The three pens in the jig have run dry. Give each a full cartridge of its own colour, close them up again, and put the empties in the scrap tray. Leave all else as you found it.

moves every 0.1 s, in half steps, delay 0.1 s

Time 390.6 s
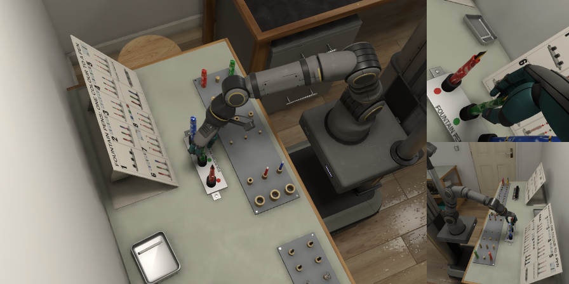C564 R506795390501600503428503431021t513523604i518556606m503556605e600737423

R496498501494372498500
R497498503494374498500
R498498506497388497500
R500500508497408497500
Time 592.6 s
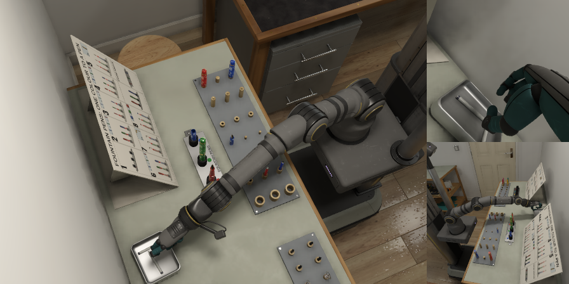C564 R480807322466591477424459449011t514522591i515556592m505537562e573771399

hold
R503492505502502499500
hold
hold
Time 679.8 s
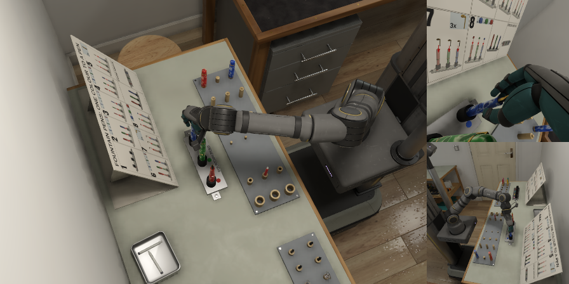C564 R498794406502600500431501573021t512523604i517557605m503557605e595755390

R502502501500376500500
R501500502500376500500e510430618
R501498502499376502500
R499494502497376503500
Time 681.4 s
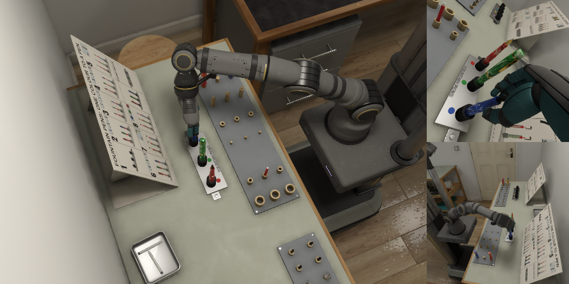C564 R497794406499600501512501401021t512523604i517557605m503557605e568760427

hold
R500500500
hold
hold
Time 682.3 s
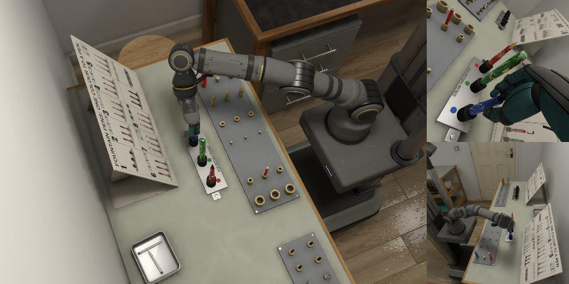C564 R497795407500600501517501401015t513526604i517554605m503554605e566763428

Rt500504500i500496500m500496500
Rt500504500i500496500m500496500
Rt500504500i500495500m500496500
Rt500499500i501500500m500495500
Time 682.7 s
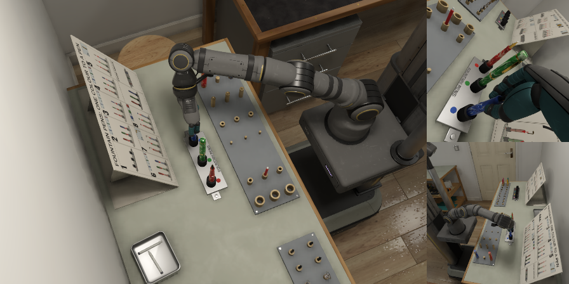C564 R497795407500600501517501401008t513529605i517551606m503549605e566763428

hold
Rt500501499i500499499m500499500
Rt501508498i499494499
Rt501510497i499493498m501499498
Rt501510497i500492498m501497498
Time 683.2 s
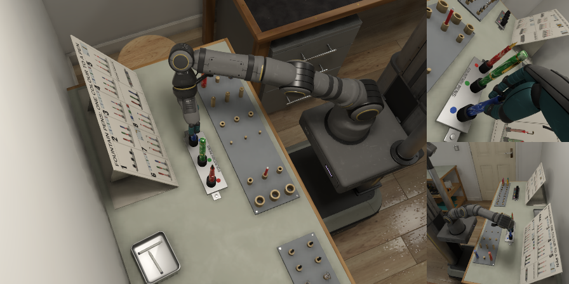C564 R497795407499600501517501401006t513529604i518550605m503546605e566763428

Rt501510497
hold
R500498500500502500500
R500498500500516500500
R500498500502534501500
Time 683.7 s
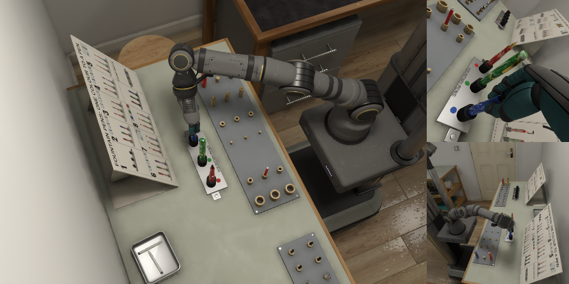C564 R497795407500600501516501401004t513530604i519549606m504546605e566763428

R502500499502560501500
R502500499502580501500
R502500499500594500500
R502500501500598500500t502511496i499492497
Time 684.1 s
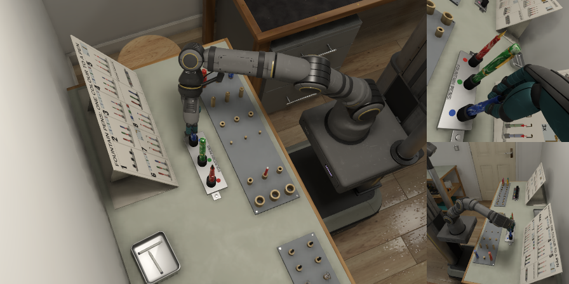C564 R498795406500600502484502401004t512530604i519548606m504546604e574753425

R502500501500600500500t503513496e588436473
R500500500500602500500t503514495i498491496m500497499
R500498500499602502500
R500498500501602502500
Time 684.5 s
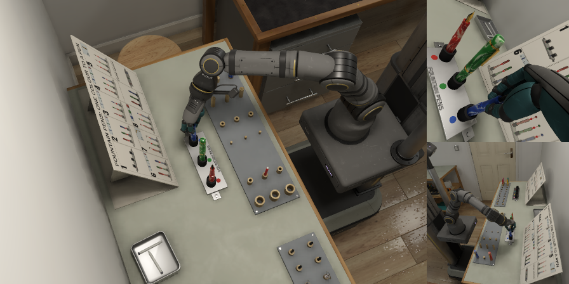C564 R498795406501600502435502424004t512530604i518548605m504546605e588742421

R500498500501602502500
R500498500502602501500
R498498499500600500500e540502445
R498500499500600500500
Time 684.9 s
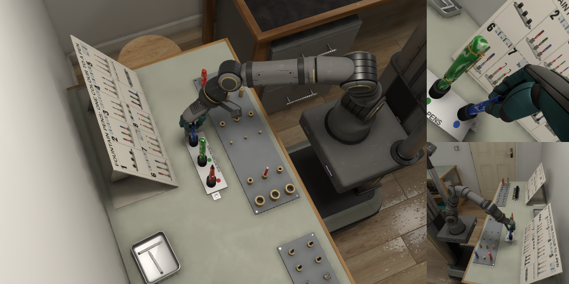C564 R498795406502600501405502469004t512531604i517549605m503546605e598738417

R498498499502602501500
R499498498503602503500
R499496498503602503500
R499496498503602503500
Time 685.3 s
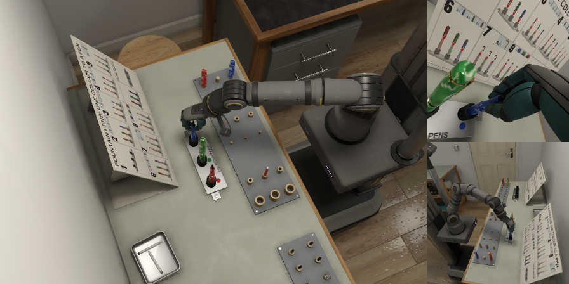C564 R498795406502600500403502523004t512531604i517549605m503546605e602741405

R498496499502602501500
R498498499502602501500
R498498499502602501500
R500498500502598501500
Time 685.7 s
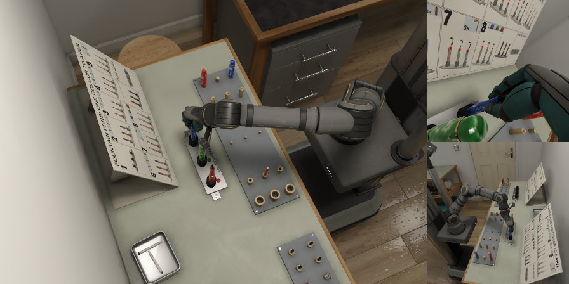C564 R498795406502600499429502571004t512531604i517549605m503546605e598752392

R500500500502586501500
R502500501502568501500
R502500501502542501500
hold
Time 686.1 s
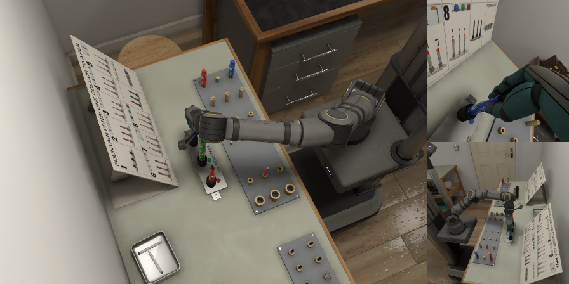C564 R498795405501600500468501595004t513531604i517549605m503546605e587762390

hold
hold
hold
Rt502512496
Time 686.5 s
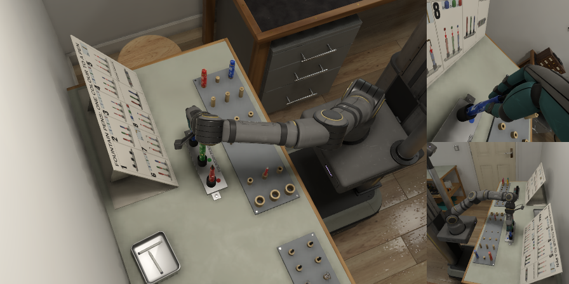C564 R498795405501600500473500596004t513531604i517549605m503546605e584764391

Rt501506498i500495498m500499499
Rt500499500i500501500m500501500
R499498502
R499498502t500498500i500501500m500502500
Rt500498500i500502500m500502500
Rt500497500i500503500m500504500
Rt500494500i500506500m500508500
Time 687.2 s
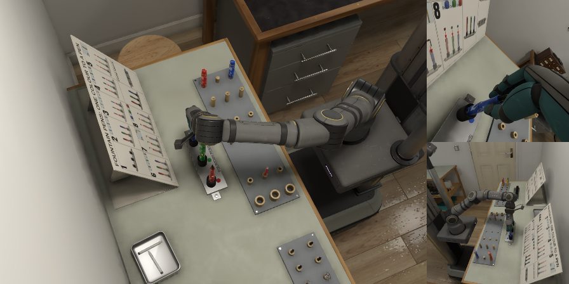C564 R498795405501600500473500596009t513529604i518552606m503548605e584764391

Ri500504500
Ri500502500
hold
hold
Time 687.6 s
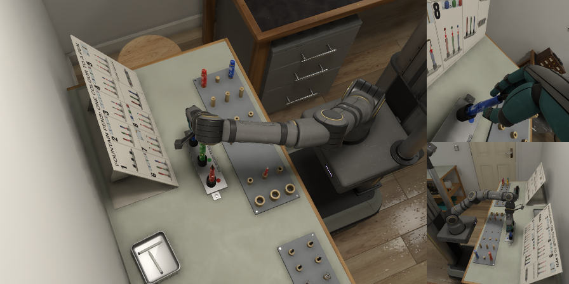C564 R498795405501600500473500596020t512523604i518557606m503556605e584764391

R501500502
R501500502498488499500
R501500502498470499500e529486486
R499500502498442499500
R499500502500414500500
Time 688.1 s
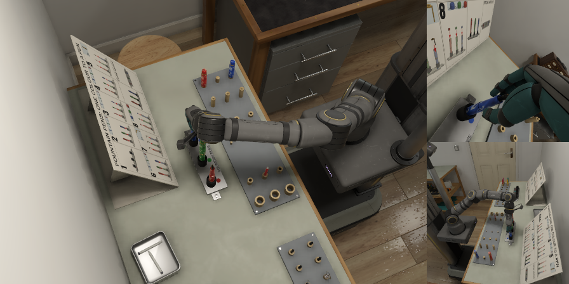C564 R498795405501600500465501594021t512523604i518557606m503556605e586763390

R499500502500392500500
R501500502500380500500
R501502502500376500500
R501502502500376500500
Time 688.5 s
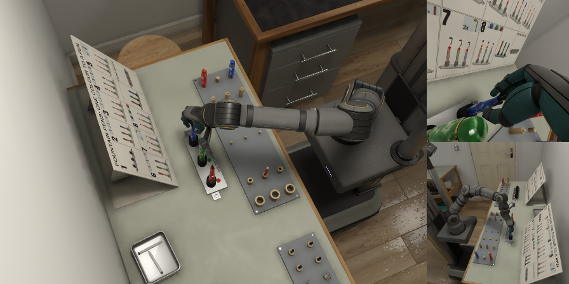C564 R498795406502600500420502560021t512523604i518557606m503556605e597753391

R500502500500374500500
R500500500499374502500
R498494499499374504500
R499490502497374503500
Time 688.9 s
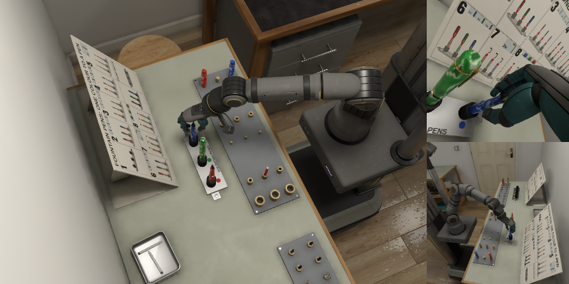C564 R499796406503600502400503496021t512523604i518557606m503556605e601740408

R498490501497374503500e446506554
R496494501498374501500
R494496500496374501500
R496498501496374501500
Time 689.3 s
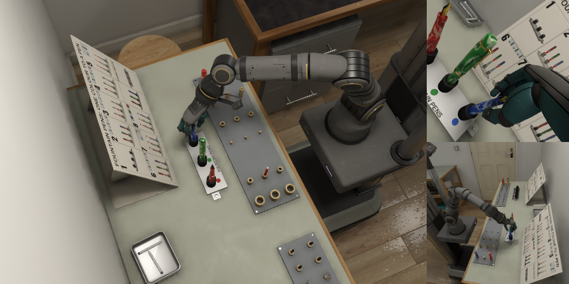C564 R498795406501600503424503435021t512523604i518557606m503556605e595739419

R497498503496372499500
R498500501496372499500
R499500504497384497500
R501502504497404497500
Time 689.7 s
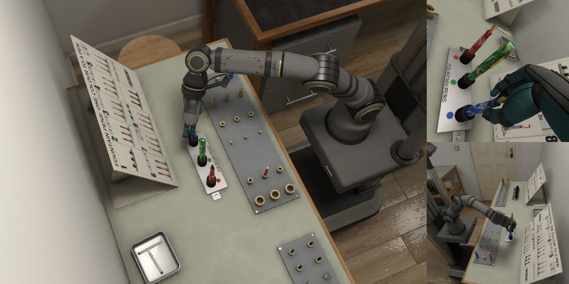C564 R497794406499600503483502401021t512523604i518557606m503556605e579749423

R504502507497434497500
R505502506499462498500
hold
hold
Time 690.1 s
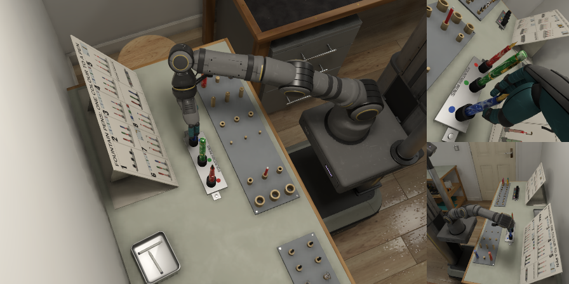C564 R497795406499600501519501402021t512523604i518557606m503556605e566763428

hold
hold
Ri500499500
Rt500504500i500494500m500495500
hold
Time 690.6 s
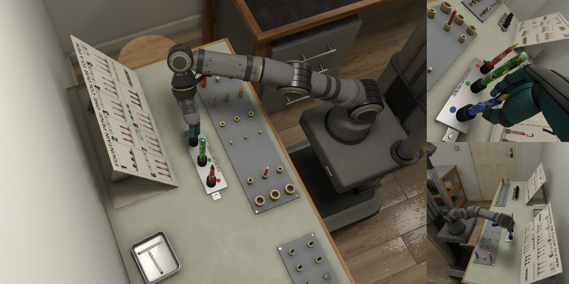C564 R497795406499600501520501402021t512523604i518556606m503556605e565765429

Rt500504500i500494499m500495500
Rt500504500i500494499m500495500
Ri500495500m500495500
Rt500502500i500501500m500495500
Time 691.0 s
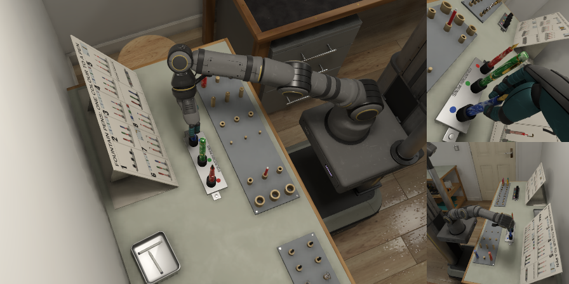C564 R497795406499600501520501402010t513527604i518550605m503550605e565765429

Rt500499500m500495500
Rm500495500
Rt500505499i500495499m500500499
Rt501512497i500491498m500499498
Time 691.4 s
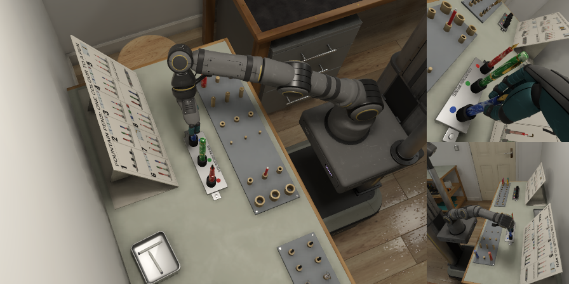C564 R497795406499600501520501402008t513527605i518551605m503544606e565765429

Rt501511497
Rt501507498i499494498
R500500500t501509497i499493497m500498499
R500500500500508500500t501511496i499491497
R500500500500520500500
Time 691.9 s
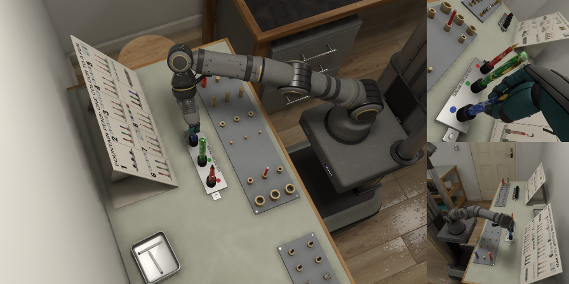C564 R497795406499600501520501402005t512529604i518548605m503544604e565765429

R500500500500540500500i499491497m501498499
R500500500500560500500
R502500501500574500500e574416468
R501500502500582500500
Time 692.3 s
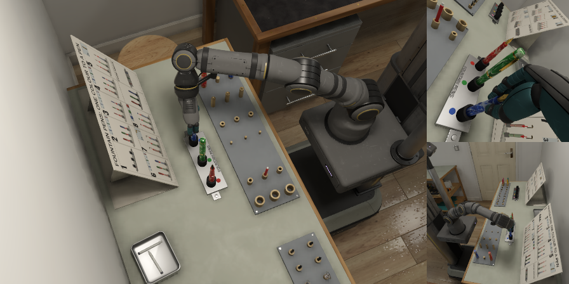C564 R497795406500600501503501400004t512529604i518548605m504544604e571757427

R499500502500586500500t503512497
R499500502500588500500t504514495i499490496m500497499
R499500502502588501500t504515495
R499498502502586501500
